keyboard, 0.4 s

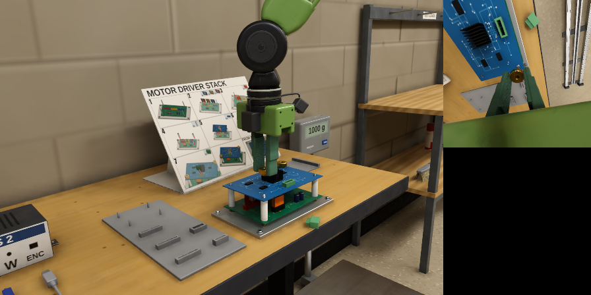R 75 240 680, 0 100 0, 61 0 -79, 24. Base. Camera 1157, -1 26 97, 100 5 0

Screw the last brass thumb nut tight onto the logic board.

> a3 f8 s4 q2 x24
